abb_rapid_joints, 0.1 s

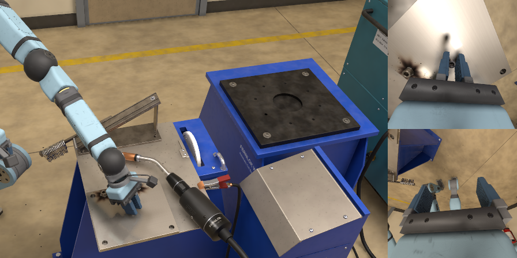R joints 75 40 -65 99 -100 106 -124, 609 -233 301, 0 0 -100, 0 -100 0, 94. L joints 67 -12 -61 15 39 -55 30, 852 22 34, 41 0 -91, -1 -100 0, 16. Torso joints 230. Camera 1329 -781 1175, -27 70 -66, 90 43 9
T_ROB_R: MoveAbsJ [74.6,39.7,-65.2,99.2,-99.7,106.3,-124.5], vmax, fine, tool0;
T_ROB_R: g_MoveTo 94.0;
T_ROB_L: MoveAbsJ [67.1,-12.3,-60.8,15.1,39.4,-55.5,30.4], vmax, fine, tool0;
T_ROB_L: g_MoveTo 15.8;
Set_torso [229.9];

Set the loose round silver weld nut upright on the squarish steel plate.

T_ROB_L: g_MoveTo 0.0;
